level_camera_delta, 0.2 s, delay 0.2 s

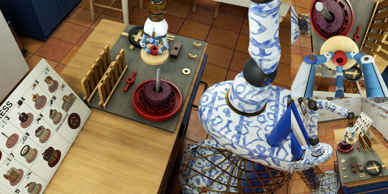R 37 722 806, -1 100 0, -75 -1 66, 31, tips 0 -23 146, 20 13 146, -20 12 146. Base. Camera 938, 0 79 62, 100 0 0

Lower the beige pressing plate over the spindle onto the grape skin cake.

R508447423499500499485t500526487i472480481m528481481 B500500500
